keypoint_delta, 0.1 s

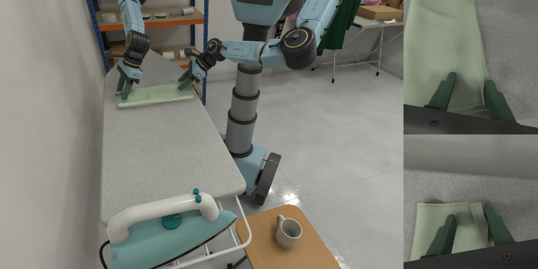R -309 475 797, -41 89 -19, -56 -9 82, 46. L -81 476 880, -70 72 4, -4 -10 99, 46. Camera 1379, 1 65 76, 100 -1 0

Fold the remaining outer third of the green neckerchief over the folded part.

R496500517496502507496497507 L493500518499496505499500505
